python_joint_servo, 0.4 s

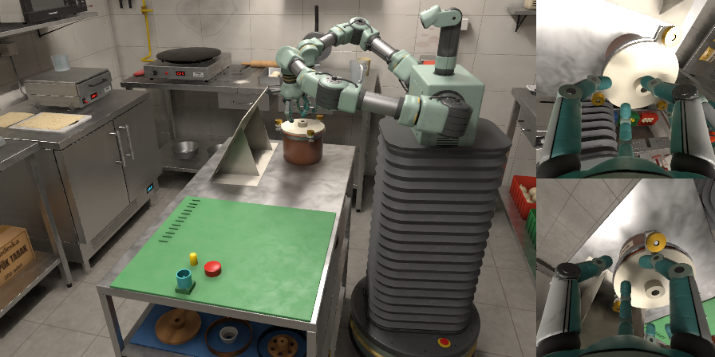R joints -53 135 54 102 -95 93 100, 486 -279 187, 0 0 -100, -16 99 0, 44, tips 0 -30 146, 26 15 147, -26 15 147. L joints 99 -6 -80 56 -117 115 -26, 529 -132 209, -8 -20 -98, 61 -79 11, 48, tips 0 33 147, 27 -16 147, -27 -16 147. Torso joints 379. Base. Camera 453 1496 779, 10 -88 -46, -99 -10 -3
right.servo_j([-0.931, 2.357, 0.948, 1.785, -1.649, 1.616, 1.744])
right.gripper.move(0.044)
right.move_thumb(0.000, -0.030, 0.146)
right.move_index(0.026, 0.015, 0.147)
right.move_middle(-0.026, 0.015, 0.147)
left.servo_j([1.721, -0.112, -1.392, 0.980, -2.043, 2.010, -0.460])
left.gripper.move(0.048)
left.move_thumb(0.000, 0.033, 0.147)
left.move_index(0.027, -0.016, 0.147)
left.move_middle(-0.027, -0.016, 0.147)
torso.move(0.379)
base.move(0.000, 0.000, 0.000)

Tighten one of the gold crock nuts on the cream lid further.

right.servo_j([-0.931, 2.355, 0.947, 1.785, -1.650, 1.615, 1.743])
right.move_thumb(0.000, -0.029, 0.146)
right.move_index(0.026, 0.016, 0.147)
right.move_middle(-0.025, 0.016, 0.146)
left.servo_j([1.718, 0.047, -1.427, 1.090, -1.938, 1.991, -0.986])
left.gripper.move(0.128)
left.move_thumb(0.000, 0.074, 0.147)
left.move_index(0.066, -0.038, 0.147)
left.move_middle(-0.066, -0.038, 0.147)
